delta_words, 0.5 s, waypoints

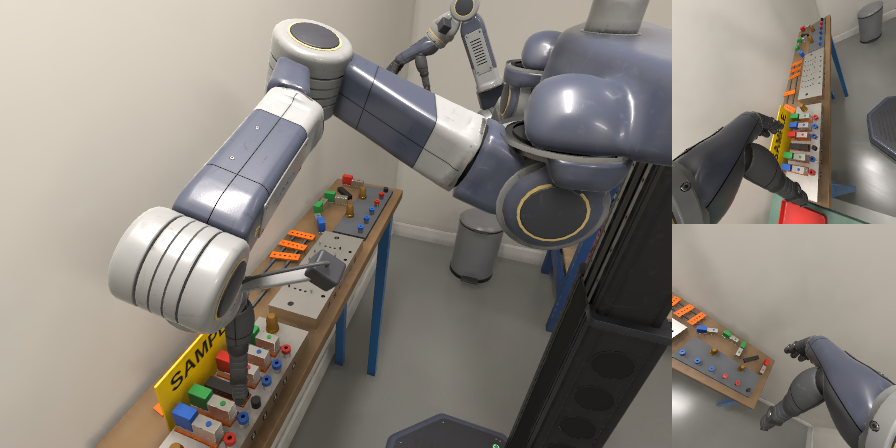R 193 256 1098, 0 100 0, -93 0 36, 96, tips 15 -12 123, 21 106 124, 4 106 125, -13 107 122, -28 104 102. L -108 372 323, 0 100 0, 22 0 -98, 96, tips 15 12 123, 21 -106 124, 4 -106 125, -13 -107 122, -28 -104 102. Base. Camera 581, 1 52 85, 100 -2 0

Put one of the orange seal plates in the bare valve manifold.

R left 1 down 1 away 1 tipaway 0 L left 129 down 32 away 113 cw 26 B500500500
